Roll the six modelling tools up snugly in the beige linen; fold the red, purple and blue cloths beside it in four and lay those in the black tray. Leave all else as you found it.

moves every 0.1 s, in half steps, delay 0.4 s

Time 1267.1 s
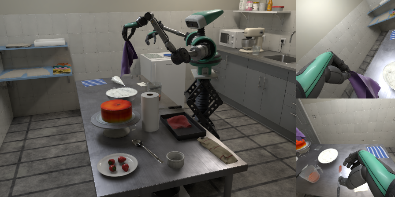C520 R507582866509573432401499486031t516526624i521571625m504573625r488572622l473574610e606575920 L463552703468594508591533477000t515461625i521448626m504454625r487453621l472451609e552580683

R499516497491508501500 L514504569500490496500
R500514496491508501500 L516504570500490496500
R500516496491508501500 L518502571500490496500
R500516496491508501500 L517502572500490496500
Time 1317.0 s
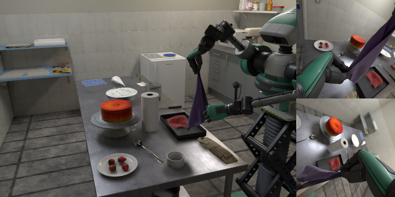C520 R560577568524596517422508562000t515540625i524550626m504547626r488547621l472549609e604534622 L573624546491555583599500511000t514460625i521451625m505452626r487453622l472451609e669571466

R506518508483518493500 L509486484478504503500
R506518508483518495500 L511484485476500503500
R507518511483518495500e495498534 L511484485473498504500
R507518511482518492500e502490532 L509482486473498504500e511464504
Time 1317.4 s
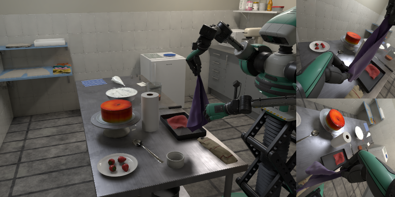C520 R561580569531595505430519569000t514540624i524550626m504547626r488547621l472549609e601536626 L574622542501562579600500498000t514460625i521451625m505452626r487453622l472451609e671572466

R505516510482518492500 L509482484473498504500e515480500
R504518508481516494500 L510484482473498504500e515484500
R506520506483516495500 L510484482473498504500e515488499
R506520506483516495500 L511484485473496504500e516496497
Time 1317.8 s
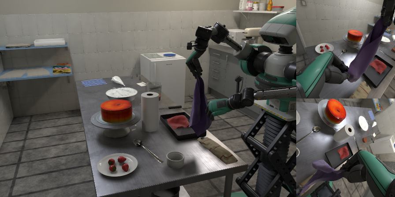C520 R562584570535593489441531574000t514541624i523550626m504548626r488547621l472549609e600536633 L576620538499575566600503498000t514460625i521451625m505452626r487453622l472451609e674563466

R506518506483516495500 L511484487475494505500e516496497
R506522506483514495500 L512486489479490506500e516500497
R507522504483514495500 L510484488481486509500e516502497
R505524504482512496500 L510484488482482509500
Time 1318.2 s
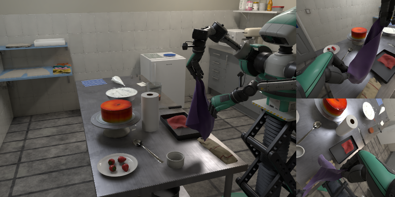C520 R563588571536589472452543576000t514541624i523550626m504548626r488547621l472549609e599537641 L578617533496586551600506499000t514460625i521451625m505452626r487453622l472451609e677561466

R505526504482510496500 L512486487485480508500
R505528506484510497500e493524542 L512486489486480510500
R507528504484510497500 L510486488486480510500
R507526504484510499500 L509484490486478510500
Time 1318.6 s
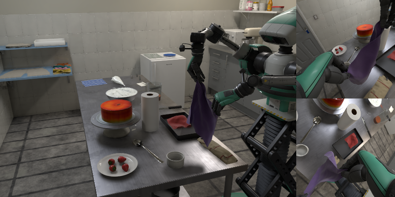C520 R565593571536583457461555574000t514541624i523550626m504548626r488547621l472549609e597540649 L580614530487592537599511506000t514460625i521451625m505452626r487453622l472451609e680561465

R507526504482512498500 L511484491487478508500
R507526504482512496500 L511486491487480508500
R507526504484510497500 L509488490486480510500
R505524504486508498500 L509490490487482508500
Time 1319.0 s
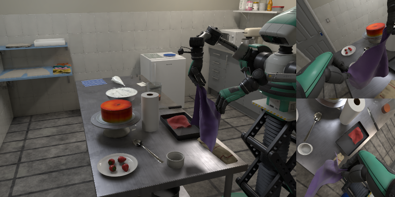C520 R566598572534577445468564570000t514541624i523550626m504548626r488547621l472549609e596545657 L582611527476594525596519520000t514460625i521451625m505452626r487453622l472451609e682561465

R506520502488508498500 L507490492489484507500
R504512501490506499500 L504492493492488504500
R504508501 L503494497495492503500
R502504501498502499500
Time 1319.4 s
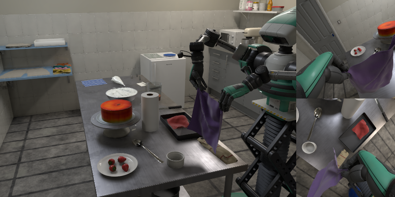C520 R567604572530569434474573564000t514541624i523550626m504548626r488547621l472549609e597549665 L583608524466593511590529532000t514460625i521451625m505452626r487453622l472451609e681560465

hold
hold
hold
hold
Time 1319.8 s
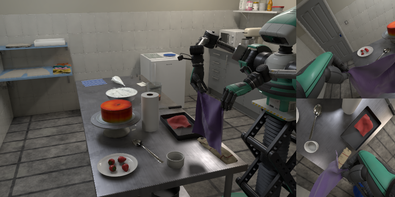C520 R568606572528565429477576560000t514541624i523550626m504548626r488547621l472549609e597551667 L584607523463593504587533537000t514460625i521451625m505452626r487453622l472451609e680559466

hold
hold
hold
hold
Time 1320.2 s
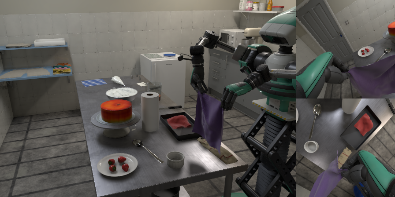C520 R568606572528564429477576560000t514541624i523550626m504548626r488547621l472549609e597551667 L584607523463593504587533537000t514460625i521451625m505452626r487453622l472451609e680559466

hold
hold
hold
hold
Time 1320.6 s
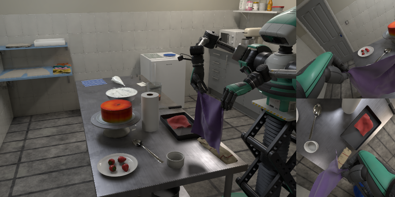C520 R568606572528564429477576560000t514541624i523550626m504548626r488547621l472549609e597551667 L584607523463593504587533537000t514460625i521451625m505452626r487453622l472451609e680559466

hold
hold
hold
hold
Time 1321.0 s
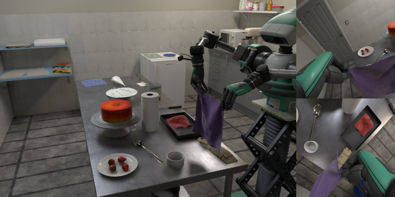C520 R568606572528564429477576560000t514541624i523550626m504548626r488547621l472549609e597551667 L584607523463593504587533537000t514460625i521451625m505452626r487453622l472451609e680559466

hold
hold
hold
R500500500 L501502498
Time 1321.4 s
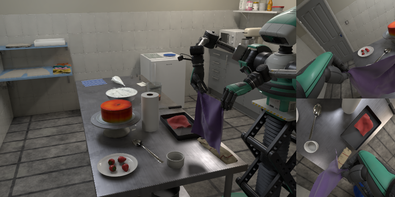C520 R568606572528564429477576560000t514541624i523550626m504548626r488547621l472549609e597551667 L584607523463593504587533537000t514460625i521451625m505452626r487453622l472451609e680559466

R500504500499502496500 L503504499
R501508503501504492500 L502506501
R501510504501506490500 L502508501
R498512506502508486500 L502512501
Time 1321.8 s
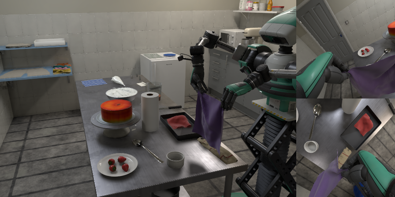C520 R568606572528564429477576560000t514541624i523550626m504548626r488547621l472549609e597551667 L584607523463593504587533537000t514460625i521451625m505452626r487453622l472451609e680559466

R498516506503510484500 L504514501
R501518504504510482500 L504514501
R501518504504510482500 L504516501499500502500e497498501
R501516504503510484500 L503516503
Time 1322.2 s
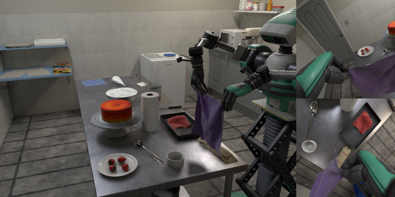C520 R568608572529563428484577561000t514541624i523550626m504548626r488547621l472549609e596552667 L585608523463593504587533537000t514460625i521451625m505452626r487453622l472451609e680560466

R501516504503508484500 L503514505
R500516506504508482500 L503516503
R500516506502510482500 L503516503
R500516506504510482500 L501516503
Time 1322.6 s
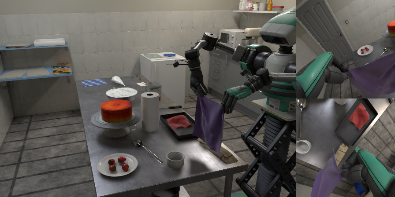C520 R568612573532561427498577564000t514541624i523550626m504548626r488547621l472549609e595555665 L585612523462593504587534537000t514460625i521451625m505452626r487453622l472451609e679560466

R500516506503510484500e495508494 L503516503
R501514504502508486500e497504495 L502514501
R501512504502506488500 L502510501
R501508504501504492500 L501508503
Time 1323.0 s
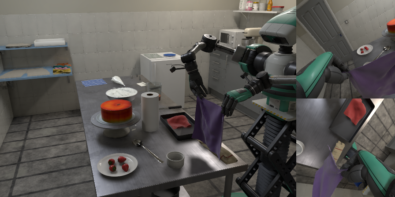C520 R568615574534558426512575565000t514541624i523550626m504548626r488547621l472549609e593557664 L586615524462593504587534537000t514460625i521451625m505452626r487453622l472451609e678561466

R499506502502504494500 L501506503
hold
hold
hold
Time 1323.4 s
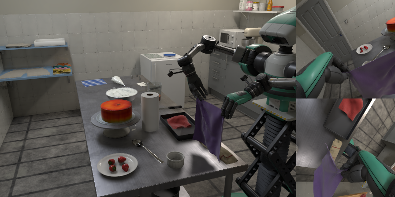C520 R568618575536556425523572565000t514542624i524550626m504549627r488547621l472549609e592559663 L586618524462592504587534537000t514460625i521451625m505452626r487453622l472451609e677562466

hold
hold
hold
hold
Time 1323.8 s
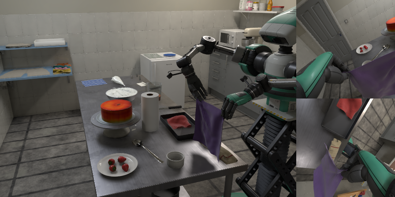C520 R568618575536556425525571565000t514542624i524550626m504549627r488547621l472549609e592559663 L586618524462593504587534537000t514460625i521451625m505452626r487453622l472451609e677562466

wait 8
R501500503 L502502501
R503502505 L503504503
R504508508 L502506507500502500500
R505510510 L501508509
R507514513498500499500 L503510511
R508514513 L503512511
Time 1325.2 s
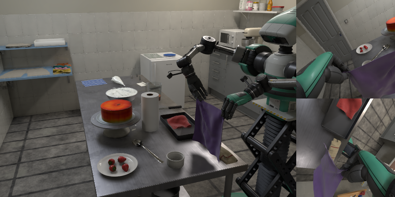C520 R568619576536556425525571566000t514542624i524550626m504549627r488547621l472549609e592559663 L586619525462593504587534537000t514460625i521451625m505452626r487453622l472451609e677562466

R510516514 L503514511
R508516513 L501514509
R505516510 L502516507
R503516505 L501516504
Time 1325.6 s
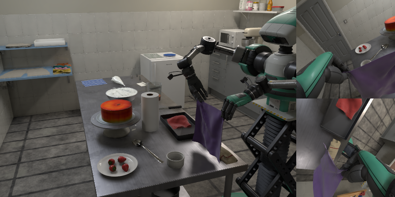C520 R570622578536555425525572565000t514542624i524550626m504549627r488547621l472549609e593560666 L587621527462593504587534536000t514460625i521451625m505452626r487453622l472451609e675562466

R500516500 L498516499
R499516497 L497516497
R494514494 L494516494e499514497
R490512493 L488512490e501518496
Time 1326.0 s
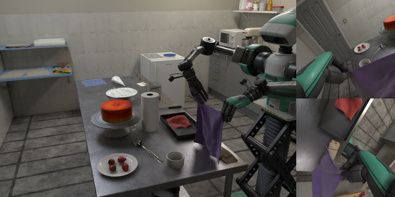C520 R571625580536555425525572565000t514542624i524550626m504549627r488547621l472549609e593562668 L587625528462593504587534536000t514460625i521451625m505452626r487453622l472451609e672563467

R487510489 L485510487
R483508486 L483506486
R482508484e491496474 L481508486
R480508485e491500474 L479508487
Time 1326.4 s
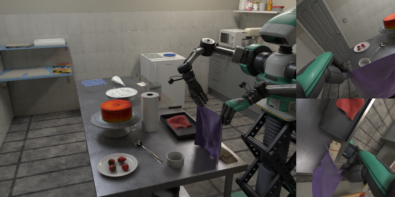C520 R569628579536555425525572565000t514542624i524550626m504549627r488547621l472549609e592564667 L585628527462593504587534536000t514460625i521451625m505452626r487453622l472451609e672566466

R478506485499498504500e493500477 L477508486
R477512486500496506500e493504477 L479512487
R475510486498494512500e494500479 L478510489
R476516488500492515500e493506481 L478516489
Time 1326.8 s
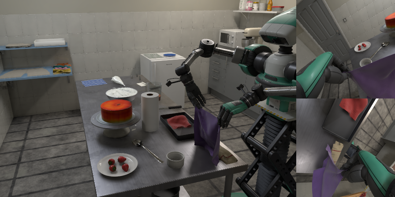C520 R565630576536555425525572565000t514542624i524550626m504549627r488547621l472549609e591563662 L581629524462593504587534536000t514460625i521451625m505452626r487453622l472451609e671567466

R476516488499490516500 L478514491
R474516490498488518500 L476516490
R476518490498488518500 L476518490
R476516490498488518500 L478518491
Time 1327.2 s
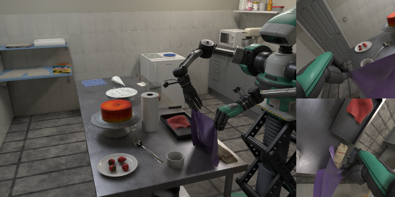C520 R560633573536557426517574566000t514542624i524550626m504549627r488547621l472549609e589565657 L577632522463593504587534536000t514460625i521451625m505452626r487453622l472451609e669567467

R478518491499490516500 L478518491
R480518491498492512500 L480520491
R480520491499496508500 L479520493
R480522491501498504500 L481522494
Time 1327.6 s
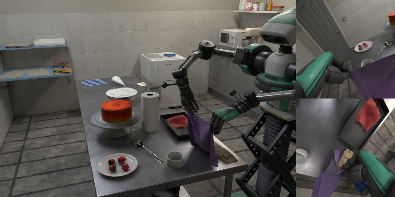C520 R555637571535561429501576565000t514542624i523550625m504549627r488547621l472549609e588566654 L572636520462593504587534536000t514460625i521451625m505452626r487453622l472451609e666569468

R479524493 L479522493
R479522493 L480522491
R479524493 L480522491
R482524492 L481522494
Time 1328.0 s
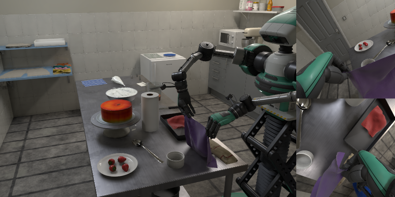C520 R551641569534563430494576565000t514542624i523549625m504549627r488547621l472549609e587568651 L567640518462593504587534536000t514460625i521451625m505452626r487453622l472451609e663571469

R483524493 L481522494
R483520493 L481522494
R481522494 L483524495e482506509
R481524494e498518474 L483524495
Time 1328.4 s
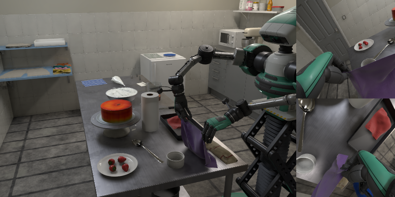C520 R546646568534563430494576565000t514542624i523549625m504549627r488547621l472549609e587572646 L563645517462593504587534536000t514460625i521451625m505452626r487453622l472451609e659573470

R480528496e502514475 L483526495
R481524494499500502500 L485526495
R485522495 L487524496
R490518497 L489518496
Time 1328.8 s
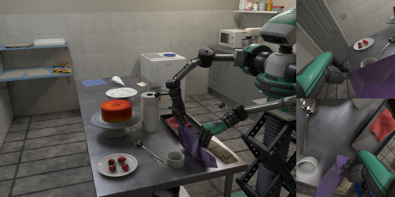C520 R543651566534563430494576565000t514542624i523549625m504549627r488547621l472549609e586576641 L559651515462593504587534536000t514460625i521451625m505452626r487453622l472451609e656575472

R492514498 L492514498
R496510499 L494508498
hold
R500500500
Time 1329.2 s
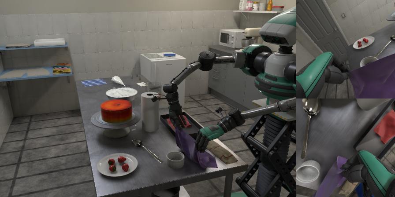C520 R539656565534563430493576565000t514542624i523549625m504549627r488547621l472549609e586580636 L556656514462593504587534536000t514460625i521451625m505452626r487453622l472451609e653578474

hold
hold
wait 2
R500496500 L500496500
R498492499 L501492498
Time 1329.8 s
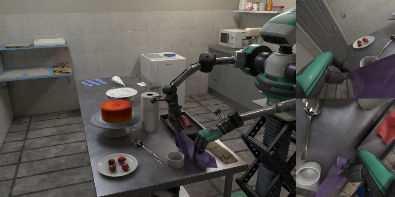C520 R539657565533563430493576565000t514542624i523549625m504549627r488547621l472549609e586581635 L555657514462593504587534536000t514460625i521451625m505452626r487453622l472451609e653579474

R498486499 L499486497
R496482499 L499480497
R496478499 L499474497
R494474498 L499472496
R494474498 L497474495
R494476498 L497476497500498500500e499480502
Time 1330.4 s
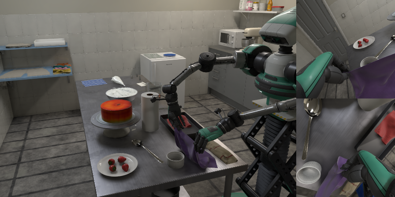C520 R538655565533563430493576565000t514542624i523549625m504549627r488547621l472549609e586580635 L555654514462593504587534536000t514460625i521451625m505452626r487453622l472451609e653578474

R492480498 L493478496e497482503
R490482497 L490480497
R492488498 L489486496
R491486495 L487486496
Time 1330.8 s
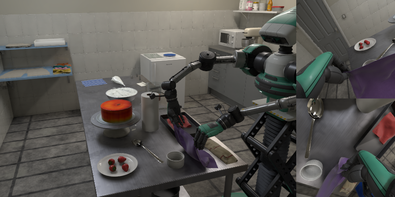C520 R537650564533563430493576565000t514542624i523549625m504549627r488547621l472549609e586578634 L554649513462592504587534537000t514460625i521451625m505452626r487453622l472451609e654575473

R491492495 L489492494
R493500496 L491498495
R496508499 L495508496
R498516499 L501516498
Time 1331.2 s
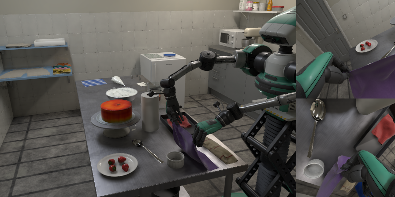C520 R535647564533563430493576565000t514542624i523549625m504549627r488547621l472549609e587577632 L551646512462593504587534537000t514460625i521451625m505452626r487453622l472451609e654573474

R500524500 L503522499
R502528501 L504526501
R504528501 L504528501
R503526503 L506528502
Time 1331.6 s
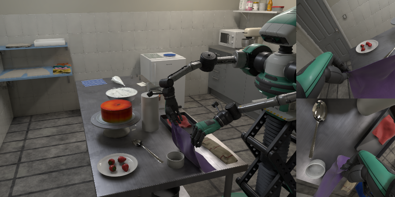C520 R534648563533563430493576565000t514542624i523549625m504549627r488547621l472549609e587579630 L551647511462593504587534537000t514460625i521451625m505452626r487453622l472451609e653573474

R503524503 L508524502e497508501
R502518501 L508520502
R504514501 L505512504
R504508501 L503508503
